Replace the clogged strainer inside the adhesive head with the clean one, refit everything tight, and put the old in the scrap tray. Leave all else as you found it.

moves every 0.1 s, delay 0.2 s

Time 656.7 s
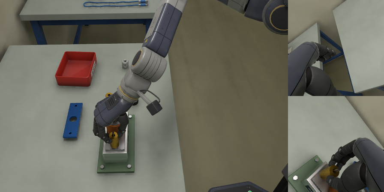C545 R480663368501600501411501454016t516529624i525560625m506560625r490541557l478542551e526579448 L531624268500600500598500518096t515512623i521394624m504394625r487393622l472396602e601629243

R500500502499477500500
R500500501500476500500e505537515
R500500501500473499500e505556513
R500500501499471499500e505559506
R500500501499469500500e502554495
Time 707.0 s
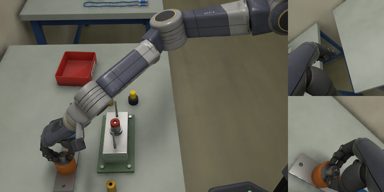C545 R444674359500600500400500496024t515527625i524566625m506566625r490540566l479539559e519612422 L531624268500600500598500518096t515512623i521394624m504394625r487393622l472396602e601629243

Rt500499500i500495500m500495500
Ri500495500m500499500
Rt500504499i499498499m500498498
Rt501516496i499494498m500493497r500500498l500501498
Rt502525492i498490496m499488495r500500497l501500497
Rt502519494i498491496m499491496
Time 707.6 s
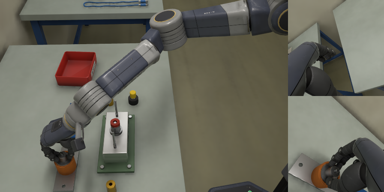C545 R443674359500600500400500496019t515527624i524560626m506561625r490540566l479539559e519612422 L531624268500600500598500518096t515512623i521394624m504394625r487393622l472396602e601629243

Rt502519494i498489497m499489496r500500497l501500497
Rr500500497
Rl500500498
R501499502i498490496r500500497l500500498
hold
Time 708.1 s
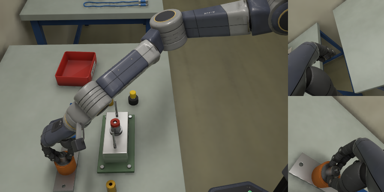C545 R444674359500600500400500496016t515529624i524559626m505560625r490540561l479539555e519612422 L531624268500600500598500518096t515512623i521394624m504394625r487393622l472396602e601629243

Rt501520494r500501497l500501498
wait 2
R501491501m500491496r500501498l500501499
R502482502e497490502
R509470506t502522492i498489496m500489495l500501499e498485512
R518461512t502525491i498487495m500488494r499502499l500501499e501484522
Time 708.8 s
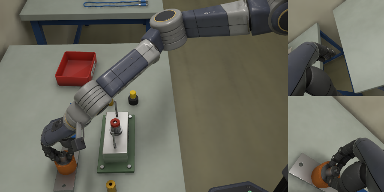C545 R444673359500600500400500496016t515529624i524559625m505560626r490541557l479540552e519612423 L531624268500600500598500518096t515512623i521394624m504394625r487393622l472396602e601629243

R526458517t502528489i497486494m500486493e505486529
R531460520500501500500i497486495e508485532
R533462521
R534463521t502527490
R535465522
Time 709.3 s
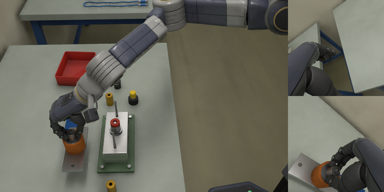C545 R455652367499600500400499497015t515530624i524559625m505560626r490543556l478542551e522602440 L531623268500600500598500518096t515512623i521394624m504394625r487393622l472396602e601629243

R536469523e514486527
R536480523e516491526
R534491521e517499523
R524499515e513501516
R514502508
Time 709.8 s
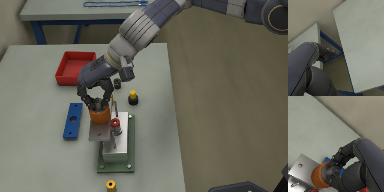C545 R474638380499600500400499497015t515530624i524559626m505560626r490543556l478542551e531598456 L531623268500600500598500518096t515512623i521394624m504394625r487393622l472396602e601629243

R506501503
hold
hold
hold
R502503499501502501500
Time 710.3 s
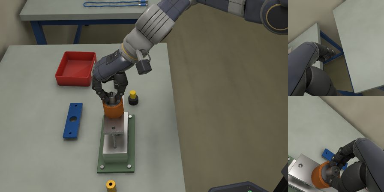C545 R479639383500600500400500497015t515530624i524559626m505560626r490543556l478542551e533599458 L531624268500600500598500518096t515512623i521394624m504394625r487393622l472396602e601629243

R503508499501503503500
R503511499501502503500
R502513499500501502500
R501517500
R501519501
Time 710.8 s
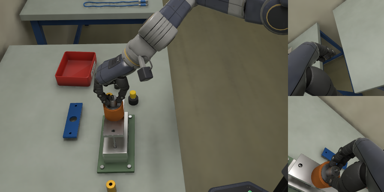C545 R480642383497600501400497500015t515530624i524559626m505560626r490543556l478542551e533601457 L531623268500600500598500518096t515512623i521394624m504394625r487393622l472396602e601629243

R501520501e502509499
R502520500e502508499
R502515500e501507498
R501510500e501506499
R501508501e501505499
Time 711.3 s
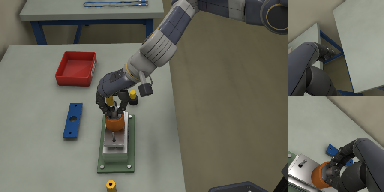C545 R480655383497600501400497500015t515530624i524559626m505560626r490543556l478542551e535607457 L531623268500600500598500518096t515512623i521394624m504394625r487393622l472396602e601629243

R502507501e500503498
R501503501
hold
hold
R502501500t501514496i499493498m500493497
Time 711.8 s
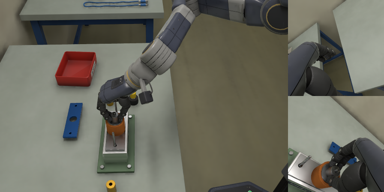C545 R480659383496600501400496500015t515530624i524559626m505560626r490543556l478542551e535609457 L531623268500600500598500518096t515512623i521394624m504394625r487393622l472396602e601629243

Rt500499500i500499500m500499500
Rt500498500i500501500m500501500
Rt500497500i499503500m500502500
Rt500497500i499504500m500503500
Rt500493500i500509499m500509499r500499502l500499501
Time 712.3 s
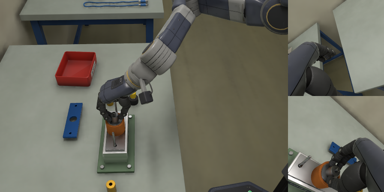C545 R480659383496600501400496500019t515527624i524562626m505562626r490543556l478542551e535609457 L531624268500600500598500518096t515512623i521394624m504394625r487393622l472396602e601629243

Ri500512499m500512499r501497503l501497503
Rt500496500i500508499m501509499r500499505l501498505
R500499501i500503500m501503500r500499503
Rr500501505l500500502
R501492501r500499505l500501503
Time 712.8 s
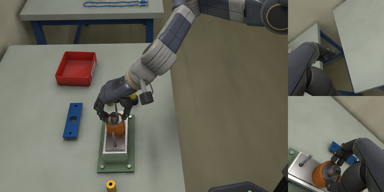C545 R480659383496600501400496500037t515521624i524573625m506574625r490541560l479539555e535609457 L531623268500600500598500518096t515512623i521394624m504394625r487393622l472396602e601629243

R501480500r500499505
R501474495500498500500t501503500m500499500l501500504
R500477486500494500500t501511498i499495499m500495498r500500499l501499501
R499488474501486500500t500502500i500499500m500499500r500500501l501499501e488490489
R499500462501477499500t501511498i499494499m500494499r500500498l500500499e486493484
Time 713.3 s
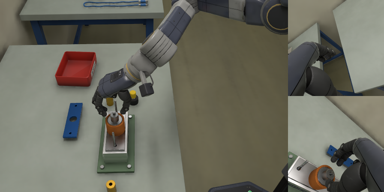C545 R480650380496600501400496496032t515524624i524571625m506571625r490540566l479539559e533605456 L531623268500600500598500518096t515512623i521394624m504394625r487393622l472396602e601629243

R498508455501471498500t500497501i500500501m500500501r500500501l500500501e487501483
R498514453500466498500t500507499i500497500m500497499r500500499l500500499e488504481
R499521456499465499500t499494502i501502501m500502501r500500501l500500501e490507481
R499528461499466499500t499496501e492512481
R499532467499470499500e492514479
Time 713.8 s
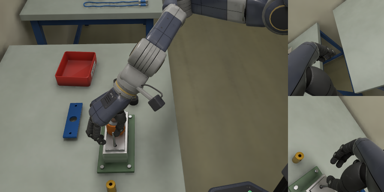C545 R479655356499600501418500443023t515530623i523568625m506568624r490540565l479539559e526605446 L531624268500600500598500518096t515512623i521394624m504394625r487393622l472396602e601629243

R499530471499477499500
R500523478499485500500
R501515487499493500500
R501507495
R501502499
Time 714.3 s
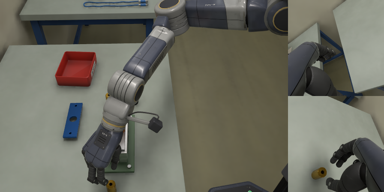C545 R478669341500600500444501417030t515525625i524570626m506570625r490540566l478539559e523611435 L531624268500600500598500518096t515512623i521394624m504394625r487393622l472396602e601629243

hold
R501500501
hold
hold
R501508500
R501517500500499501500
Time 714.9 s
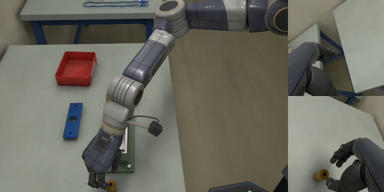C545 R478670341500600500444500417030t515525625i524570626m506570625r490540566l478539559e523612435 L531624268500600500598500518096t515512623i521394624m504394625r487393622l472396602e601629243

R501520501
R501519501e502507497
R501515501
R501509501
R501504501
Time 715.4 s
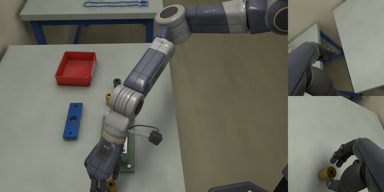C545 R478679341500600500445500416030t515525625i524570626m506570625r490540566l478539559e524615434 L531623268500600500598500518096t515512623i521394624m504394625r487393622l472396602e601629243

hold
hold
Rt500505500i500495500m500496500
Rt500506500i500494500m500495500
Ri500494500m500495500
Rt500505500i500494500m500495500
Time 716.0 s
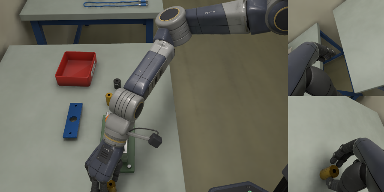C545 R478681341500600500445500416023t515528625i524566626m506567625r490540566l478539559e524617434 L531624268500600500598500518096t515512623i521394624m504394625r487393622l472396602e601629243

Rt501500500i500498500m500495500
R501500500m500495500
Rt501507498i499495498m500498499
Rt501519494i498490497m500495497r500501498l501500498
Rt502525492i498488496m500493496r500500497
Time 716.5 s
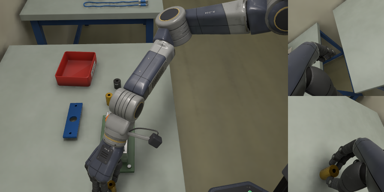C545 R478681341499600500445500416019t515528625i524563626m506561626r490540566l478539559e524617433 L531624268500600500598500518096t515512623i521394624m504394625r487393622l472396602e601629243

R501498501m499492496l501500497
R501491501t503522493i498488496r500500497
R501483503500499500500i498487496r500500497l501500498
R502471509500496500500m500492497r500500497l500500498
R502460516500492500500e500481516
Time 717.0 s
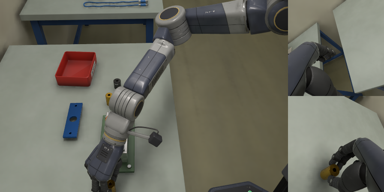C545 R478678341500600500446500416016t514531624i525563626m505561625r490540562l479539556e524615434 L531624268500600500598500518096t515512623i521394624m504394625r487393622l472396602e601629243

R503457523500488500500t504522493r500500497l500500498e503480521
R503457528499486499500t504525491i496485495m500490496l500501498e506484522
R503457530500485499500t505527489i496484494m500489495r500501497l500501498e507486520
R503459531500486500500t505528489i496482494m500488495l500501498e507486518
R502468532500488500500
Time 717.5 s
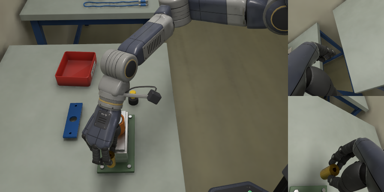C545 R479655354500600500465500406016t514531624i524563626m506561625r490540558l479540553e526606446 L531623268500600500598500518096t515512623i521394624m504394625r487393622l472396602e601629243

R502479531500491499500r499501499l500501499
R502492523500495499500
R501501513
R501503506m499488494r500502499
hold
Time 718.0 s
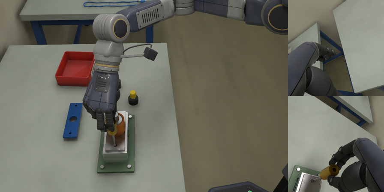C545 R480646367500600500479499402016t514531624i524563626m507561625r490541557l478541551e531604453 L531623268500600500598500518096t515512623i521394624m504394625r487393622l472396602e601629243

hold
hold
hold
R501504501
R502509501
R501514501
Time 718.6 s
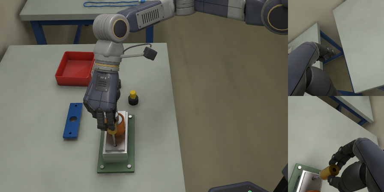C545 R480646368500600500479500402015t514531624i524563626m506561625r490543556l478541551e531604453 L531623268500600500598500518096t515512623i521394624m504394625r487393622l472396602e601629243

R501516501e501506499
R501519501t504521493i497486495m500492497l500501499e501508498
R500520501t504520493e502510498
R501518501e502510498
R501514501i498486495e501507498
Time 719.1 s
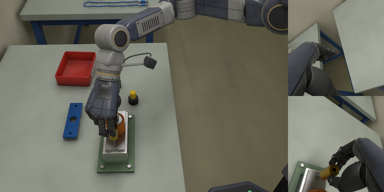C545 R480656368500600500478500402016t514531624i524563626m506561625r490543556l478542551e532610453 L531623268500600500598500518096t515512623i521394624m504394625r487393622l472396602e601629243

R501511501
R501508501
R501504501
R501501500
Rt504524492i497485495m499491496
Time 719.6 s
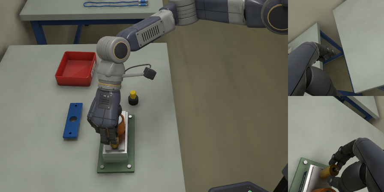C545 R479663368500600500479500402016t514531624i525562626m506561625r490543556l478542550e533613453 L531623268500600500598500518096t515512623i521394624m504394625r487393622l472396602e601629243

Rt505527490i497484494m499490495
R501501500500502500500t505529489i497483494m499489495
R501501501500516500500m500490495
R502501501500530500500m500491496
R502501501501536500500e506498508
R502501501501538500500
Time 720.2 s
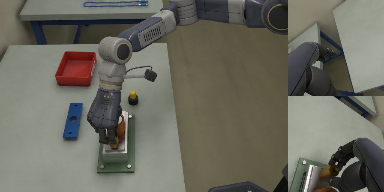C545 R479663368500600500462500407015t513531624i526562626m506560624r490543556l478542550e535612456 L531624268500600500598500518096t515512623i521394624m504394625r487393622l472396602e601629243

R502501501500538500500
R502501501500539500500t508528489
R502501500500544500500i495482493e489511481
R502501500500548500500
R502501500500552500500e479512461
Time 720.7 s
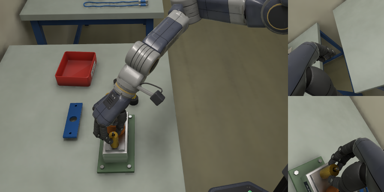C545 R480663369500600500410500456014t513532624i526562626m506560624r490543556l478542550e534615452 L531623268500600500598500518096t515512623i521394624m504394625r487393622l472396602e601629243

R502501500500554500500
R501501499501555500500e480509447
R501501499501554500500
R501501499501550500500e489505451
R502501499500546500500e485486461
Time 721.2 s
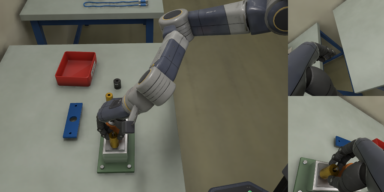C545 R480663368500600499410500543015t513531624i524562626m505559624r490543556l478542550e525620433 L531623268500600500598500518096t515512623i521394624m504394625r487393622l472396602e601629243

R502502499500546500500e480461467
R501501500500550499500e481449466
R501501500500541500500t504515495i498491497m500496498e489461472
Rt499500500i500500501m500500501
R500500501499494500500t500498500i500501500m500502500e497483502
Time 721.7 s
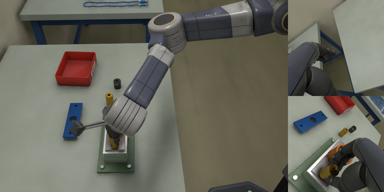C545 R481663368500600500488500599015t513531624i524562626m505560624r490543556l478542550e516604409 L531624268500600500598500518096t515512623i521394624m504394625r487393622l472396602e601629243

R499500502499475499500t500497500i500502500m500503500e497473514
R498500502499464500500t500496500i500503499m500504500
R499500502500461500500t501496499i500504499m500506500r500499502l500499502e501484526
R499500502500460500500t501497500m501508501r500497504l500499503
R500501501500460500500t502499500i499501500m501507501r500499505l500498504
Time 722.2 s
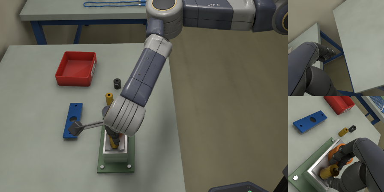C545 R480663368500600500458500591022t513527624i524566626m505562624r490543556l478542550e515594417 L532623268500600500598500518096t515512623i521394624m504394625r487393622l472396602e601629243

R501500501500461500500m502506501r500499503l501498506
R501499501499461500500t501501500m501500500r500501504l501499503
R501499501499461500500i500499500m500498500l500500503e511489534
R501499501500461500500r500501503l500500502
R501499500500461500500r500500502
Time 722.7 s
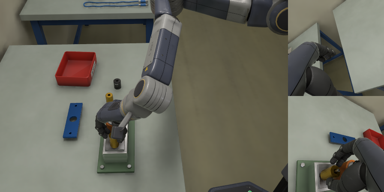C545 R480663368500600500407500536028t515526624i523568626m507570625r490541562l478540557e519588435 L531623268500600500598500518096t515512623i521394624m504394625r487393622l472396602e601629243

R501500500499462500500m500499500e515491529
R500499501499462500500r500499501
R501499501500461499500r500499501l501500501
R501499500499464499500e510486513
R500499500499470500500r500499501
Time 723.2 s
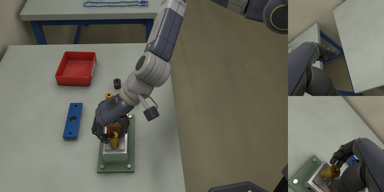C545 R480663368500600501408501462026t515526624i524567626m506567625r490541565l478540559e527583450 L531623268500600500598500518096t515512623i521394624m504394625r487393622l472396602e601629243

R499499500499474500500l500499500
R499499501499475500500
R500499500499475501500
R501499500500474501500e505542509
R502499500500471500500e503550502
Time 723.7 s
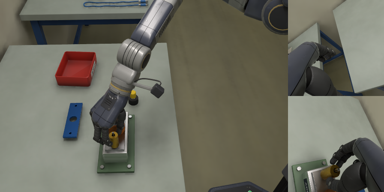C545 R480663368500600500442500419026t515526624i524567626m506567625r490540566l478539559e529585454 L531623268500600500598500518096t515512623i521394624m504394625r487393622l472396602e601629243

R502500501500465500500
R501500500500461500500
R501500499500460500500e484512474
R501499500500460501500
R501498500500461501500
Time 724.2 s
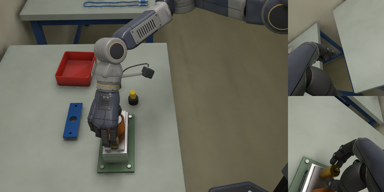C545 R480663368500600500502500400026t515526624i524567626m506567625r490540566l478539559e527603449 L531623269500600500598500518096t515512623i521394624m504394625r487393622l472396602e601629243

R502499500501461500500
R502500501501461500500e481493456
R501500501501461500500t500505500i500494500m500495500
R501499501501460501500
R502499501501468501500i500494500
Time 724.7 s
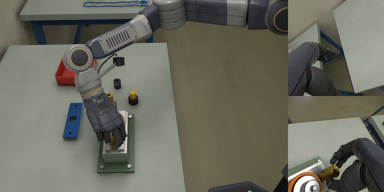C545 R480663368500600499570499428026t515526624i524567626m506567625r490540566l478539559e518602427 L531623268500600500598500518096t515512623i521394624m504394625r487393622l472396602e601629243

Rt500499500i500493500m500495500
Ri500499499m500495500
R501500501m500495500
Rt500507498i499495498m500499499
Rt501518495i498489497m500495497r500500498l501501498
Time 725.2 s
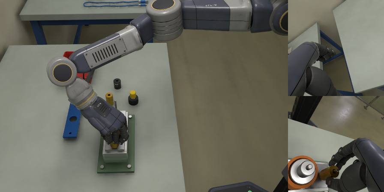C545 R480663367500600500590500457020t516526625i524561626m506560626r490540566l478539559e516601418 L531623268500600500598500518096t515512623i521394624m504394625r487393622l472396602e601629243

R500500501500500500500t501523493i498486497m499492496r500500497
Ri498487496m499491496l501501497
Rt501522493i497486495r500500497
R501500501500511500500t502526491i497484494m500489495r500500497l500500498
R500500501500533501500t502528490i497484494m500488494l500500498e508502539
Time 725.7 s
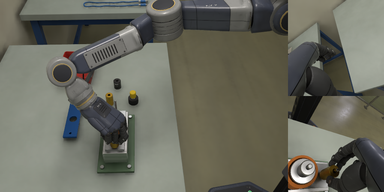C545 R480663368500600500590500457016t516529624i525560626m506559625r490540563l479540557e516601417 L531623268500600500598500518096t515512623i521394624m504394625r487393622l472396602e601629243

R500500501500549501500t503529489i497484494r500500497l500500498
R500500502499555500500l500501498e522506559
R500500502499555500500t505529489r500501497l500501498
R500500501500553500500
R500500501499549501500t507528490r500501498l500501498e518485533
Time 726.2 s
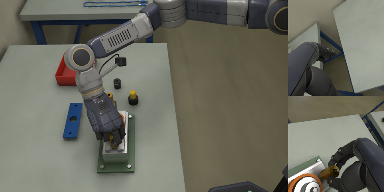C545 R480663368500600500536500407015t513529624i525559626m507560625r490540559l479540554e525603444 L532623268500600500598500518096t515512623i521394624m504394625r487393622l472396602e601629243

R501500501499540501500e511473522
R501500501499533500500
R501501501500530500500i496484494m498487494r499501499
R501501501500528500500e495463493
R501500501500526500500
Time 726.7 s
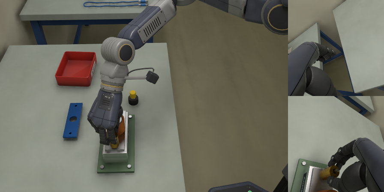C545 R480663368500600500459500409016t514529624i525559626m507560625r490541557l478542551e530590455 L531623268500600500598500518096t515512623i521394624m504394625r487393622l472396602e601629243

R501501501500525500500t507528489r500502499e493467484
R501501501500524500500
R501500501500525499500
R501501501500531499500e492509490
R501501501500538500500
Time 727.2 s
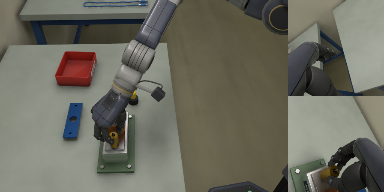C545 R480663368500600500421500439015t515529624i525559626m505559625r490543556l478542551e528577449 L531624268500600500598500518096t515512623i521394624m504394625r487393622l472396602e601629243

R501500501500543500500i495483493e484516475
R501500501501549500500e480512464
R501501500501554500500
R501500501500556500500e482517453
R501500501500556500500
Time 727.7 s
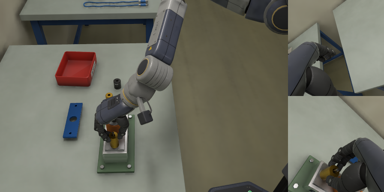C545 R479663368500600499401500514015t517529624i524560626m505558624r490543556l478542551e519584435 L531623268500600500598500518096t515512623i521394624m504394625r487393622l472396602e601629243

R501500500501556499500e489518453
R501500500500556499500
R502500500500556499500e497520460
R502500500500549499500t503520494i498489496m500493497
R502500500500526499500t501505499i500497499m500498499
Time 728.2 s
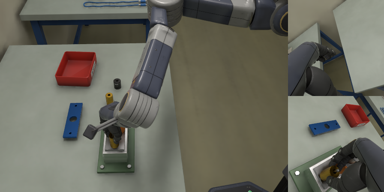C545 R480663368499600500464500593015t515528624i523559626m505558625r490543556l478542551e515594412 L532623268500600500598500518096t515512623i521394624m504394625r487393622l472396602e601629243

R501500500500501499500t501499500i500501500m500501500
R501500500499480499500t501497500i500502500m500502500
R501500501499466499500t501496500i499503500m500503500e500488521
R501500501500461499500t500495500i499506500m500505500r500499501l500500501
R501501501500461499500t500498500i500507499m501507500r500498504e502487526
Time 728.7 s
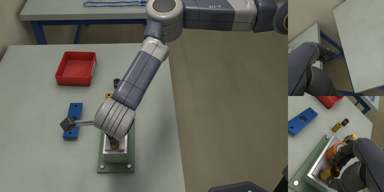C545 R480663368499600500476500597020t516526624i524562626m504561625r490543556l478542551e515593413 L531624268500600500598500518096t515512623i521394624m504394625r487393622l472396602e601629243

R502501501500461499500t500501500i500504499m501506500r500499503l501498505
R501500502500461499500t500503500m502506500r500498506l500499504e506486531
R501499501500461500500m501502501r500499504
R502499501500461500500m501499500r500500504l501498503
R501499501499461500500r500501503l501499503e512490533
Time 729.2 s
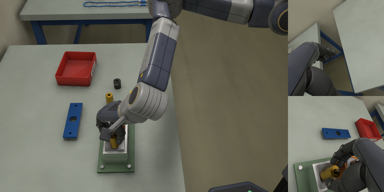C545 R479663368500600500415500553028t516525624i523568625m506569625r490541561l478540556e517586428 L531624268500600500598500518096t515512623i521394624m504394625r487393622l472396602e601629243

R501499501499462500500r500500502l501499503
R501499501500462500500r500500502e515490531
R501500501500461499500r500499501
R500500500499461499500r500499501e514488522
R500500500499464500500e510482512
